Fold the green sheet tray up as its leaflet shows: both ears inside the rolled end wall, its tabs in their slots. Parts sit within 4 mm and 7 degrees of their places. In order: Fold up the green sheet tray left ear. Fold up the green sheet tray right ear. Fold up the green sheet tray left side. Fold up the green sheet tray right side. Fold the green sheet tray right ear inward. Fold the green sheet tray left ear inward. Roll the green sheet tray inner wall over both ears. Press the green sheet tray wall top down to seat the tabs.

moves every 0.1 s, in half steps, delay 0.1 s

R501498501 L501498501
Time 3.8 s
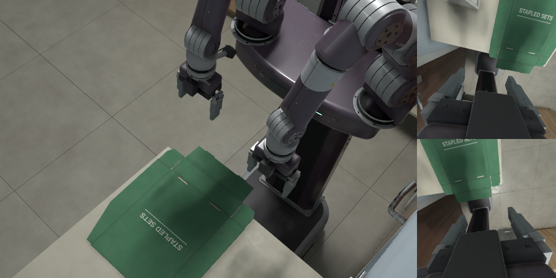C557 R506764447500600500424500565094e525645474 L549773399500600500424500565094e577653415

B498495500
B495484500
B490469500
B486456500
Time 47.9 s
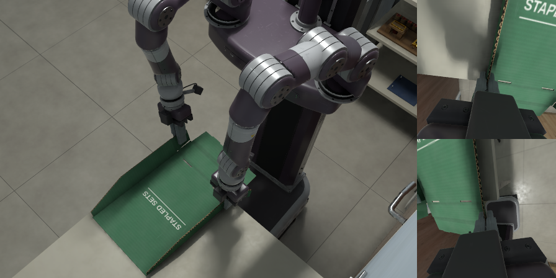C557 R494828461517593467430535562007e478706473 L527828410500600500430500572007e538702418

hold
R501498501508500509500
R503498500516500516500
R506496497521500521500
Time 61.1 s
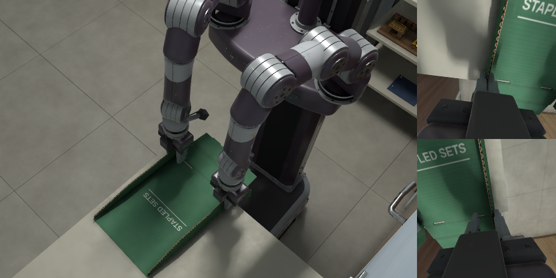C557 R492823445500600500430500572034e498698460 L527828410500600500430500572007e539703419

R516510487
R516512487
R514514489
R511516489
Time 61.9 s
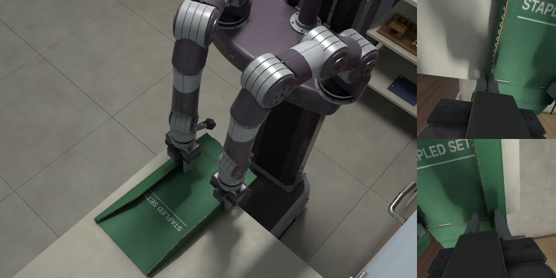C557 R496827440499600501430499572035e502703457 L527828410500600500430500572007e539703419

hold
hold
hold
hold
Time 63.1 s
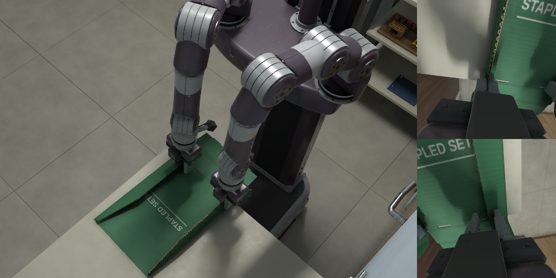C557 R497828440499600501430498572035e503703456 L528828410500600500430500572007e539703419

hold
hold
hold
hold
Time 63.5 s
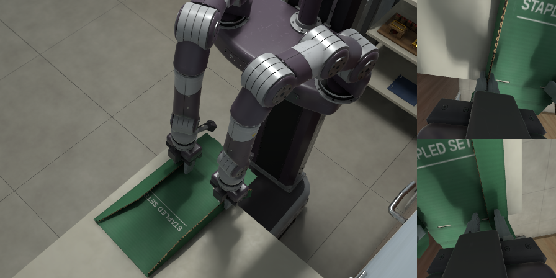C557 R497828440499600501430498572035e503704456 L528828410500600500430500572007e539703419

hold
hold
hold
hold
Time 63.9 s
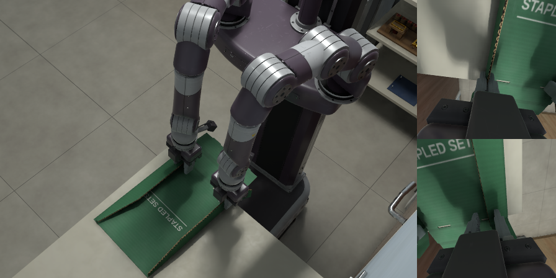C557 R497828440499600501430499572035e503704456 L528828410500600500430500572007e539703419

hold
hold
hold
hold
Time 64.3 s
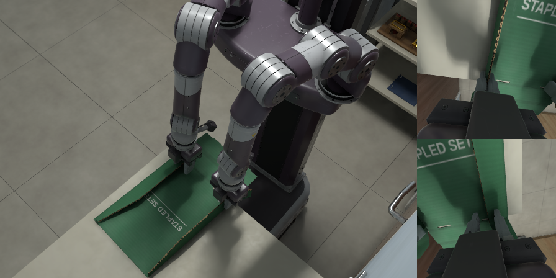C557 R497828440499600501430499572035e503704456 L528828410500600500430500572007e539703419

hold
hold
hold
hold
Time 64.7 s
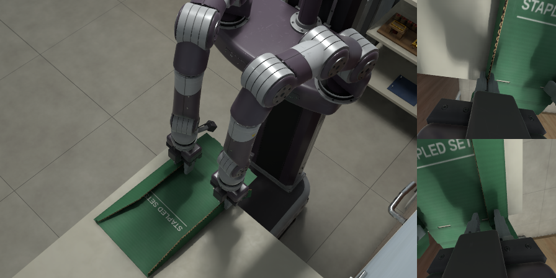C557 R497828440499600501430499572035e503704456 L528828410500600500430500572007e539703419

hold
hold
hold
hold
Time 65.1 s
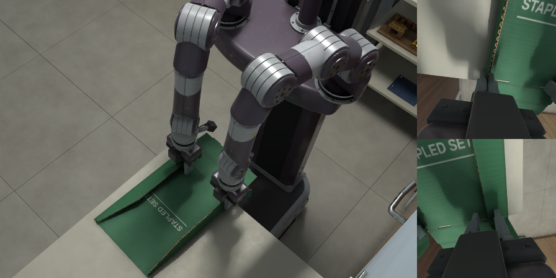C557 R497829440499600501430499572035e503704456 L528828410500600500430500572007e539703419

hold
hold
hold
hold
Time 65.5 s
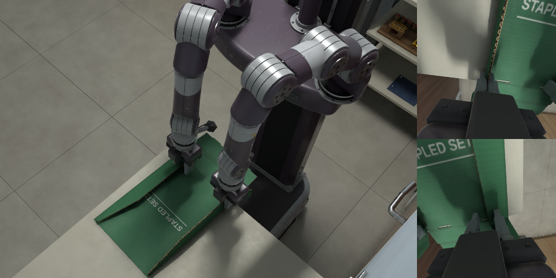C557 R497829440500600501430499572035e503704456 L528828410500600500430500572007e539703419

hold
hold
hold
hold
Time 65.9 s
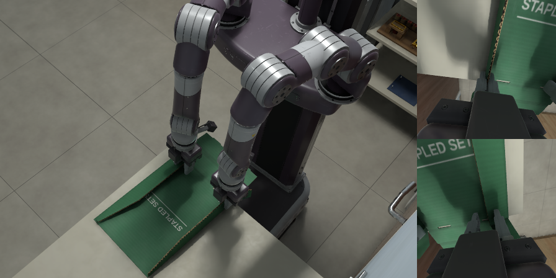C557 R497829439500600501430499572034e503704456 L528828410500600500430500572007e539703419

hold
hold
hold
hold
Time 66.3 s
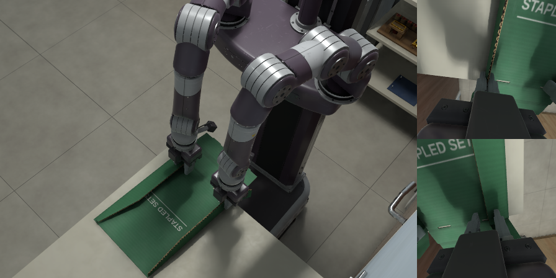C557 R497829439500600501430499572034e503704456 L528828410500600500430500572007e539703419

hold
hold
R503506500
hold
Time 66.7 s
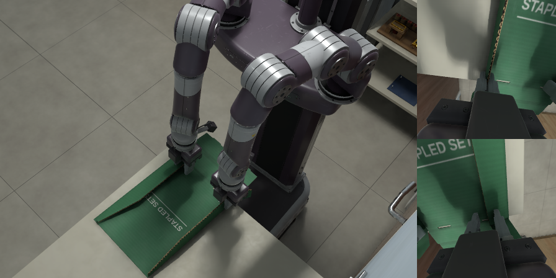C557 R497829439500600501430499572034e503704456 L528828410500600500430500572007e539703419

hold
hold
hold
hold
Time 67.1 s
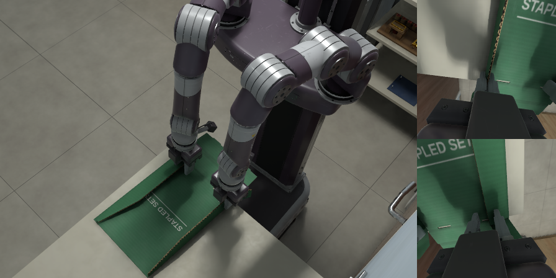C557 R497829439500600501430499572034e503704456 L528828410500600500430500572007e539703419

hold
hold
hold
hold
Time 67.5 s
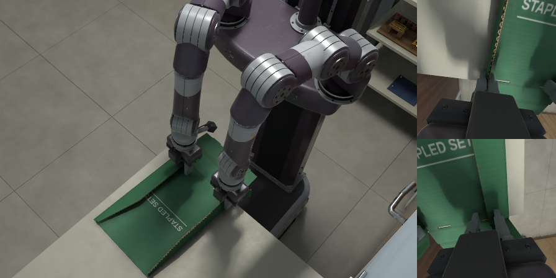C557 R497829439500600500430499572034e503704456 L528828410500600500430500572007e539703419

hold
hold
R499498504
R494492508
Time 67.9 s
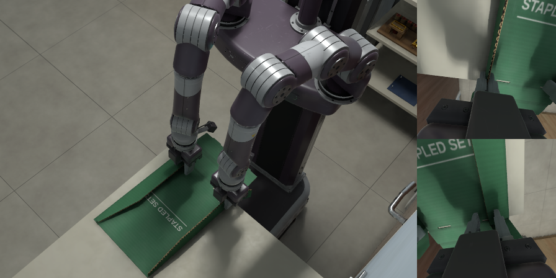C557 R497829439500600500430499572034e503704456 L528828410500600500430500572007e539703419

R491486511
R489482514
R489482517
R487482518
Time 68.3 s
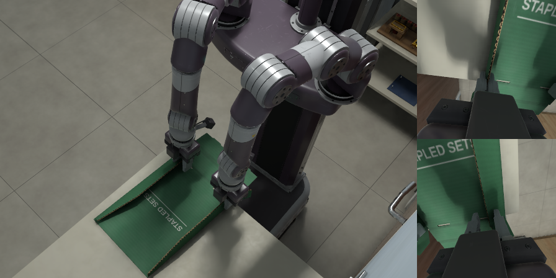C557 R495826441500600500430500571034e501701458 L528828410500600500430500572007e539703419

R484486518
R483488520
R483492520
R483496520
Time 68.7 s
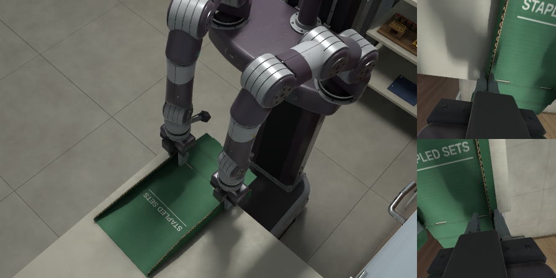C557 R492823444500600500430500571034e499698460 L527828410500600500430500572007e539703419

R484500521
R484500521
R491500514
hold
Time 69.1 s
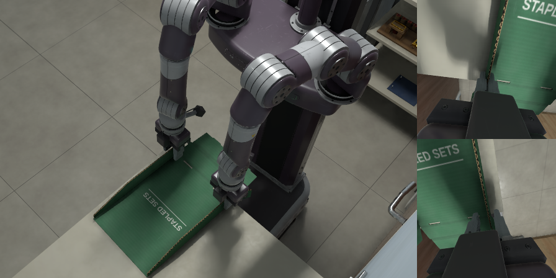C557 R489823448500600500430500572034e495698462 L527828410500600500430500572007e539703419

hold
hold
hold
R504500507500492500500
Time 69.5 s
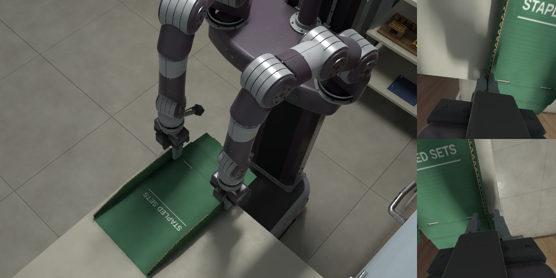C557 R488823449500600500430500572034e495698463 L527828410500600500430500572007e539703419

R508500514500484500500
R513500521500476500500
R516500524500472500500
R518502530500470500500
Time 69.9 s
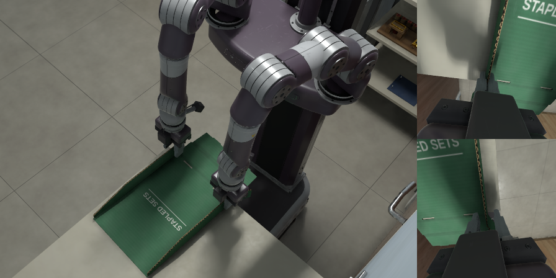C557 R489824451500600500423500564034e495697463 L527828410500600500430500572007e539703419

R515502533500470500500
R517502537500470500500e494500494 Le501502501
R517502537500472500500
R514502534500474500500
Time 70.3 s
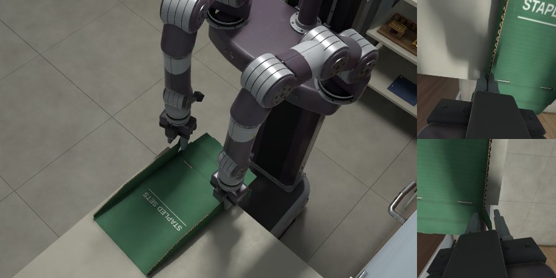C557 R493824458500600500411500546034e495697463 L527828410500600500430500572007e539703419

R511502528500478500500
R506500517
hold
R501498501
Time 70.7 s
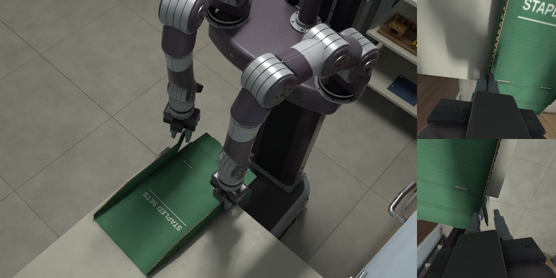C557 R495825463500600500405500532034e495698463 L527828410500600500430500572007e539703419

hold
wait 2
R501498501500500500497
hold
R501498501500500500497
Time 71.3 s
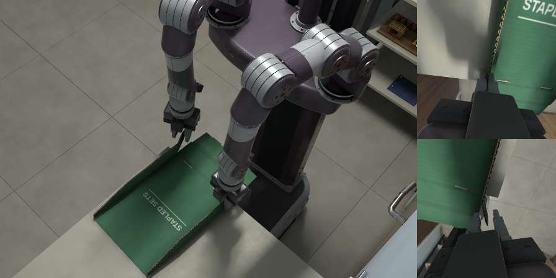C557 R495825463500600500405500532031e495697463 L527828410500600500430500572007e539703419

hold
R501498501500500500497
hold
R501500501500500500497
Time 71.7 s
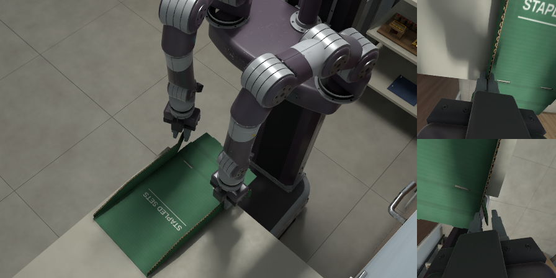C557 R495824463500600500405500532025e495697463 L527828410500600500430500572007e539703419

hold
R500498503500500500497
hold
R501498501499500501497
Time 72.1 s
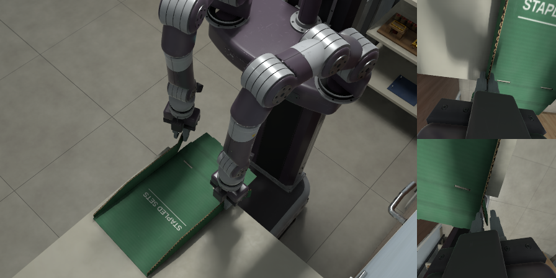C557 R495825463500600500405500532019e495697463 L527828410500600500430500572007e539703419

hold
R501500501500500500497
hold
R500498500500500500497
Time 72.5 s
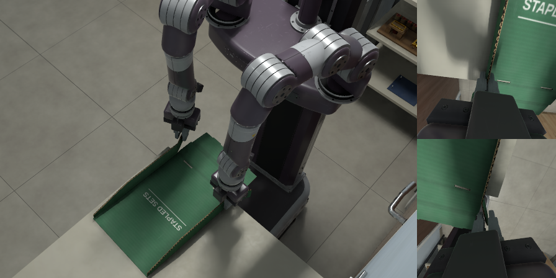C557 R495825463500600500405500532013e495698463 L527828410500600500430500572007e539703419

hold
R501498501500500500497
hold
R501498501500500500497
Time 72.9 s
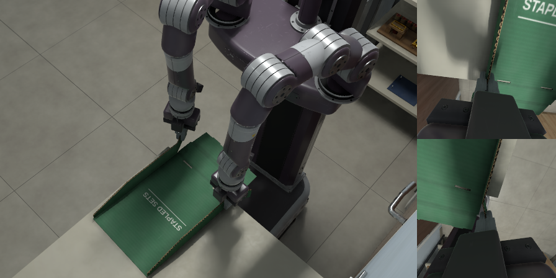C557 R495825463500600500405500532003e495697463 L527828410500600500430500572007e539703419

hold
hold
R501500501500500500507
hold
hold
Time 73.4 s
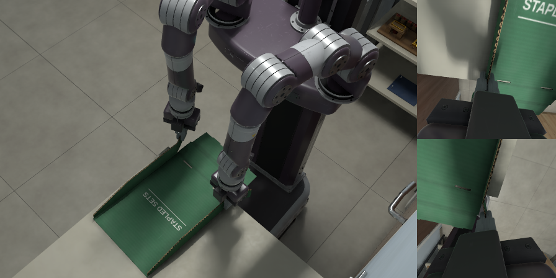C557 R495825463500600500405500532002e495697463 L527828410500600500430500572007e539703419

hold
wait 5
R506500500500512500500
R510500499500524500500
R511500497500530500500
